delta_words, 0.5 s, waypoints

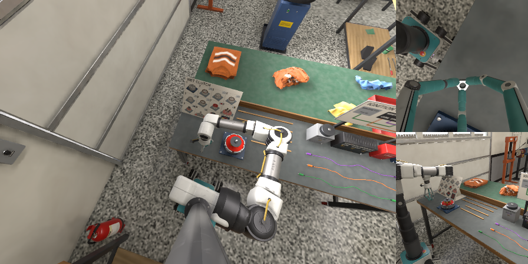R 39 1052 313, -1 100 1, 27 0 96, 14, tips 0 -12 198, 12 7 199, -12 7 199. Base. Camera 1120, 0 93 37, 100 0 0

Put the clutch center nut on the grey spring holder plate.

R right 180 up 76 away 18 tipnear 1 ccw 29 close 14t500513495i482490493m518490492 B500500500
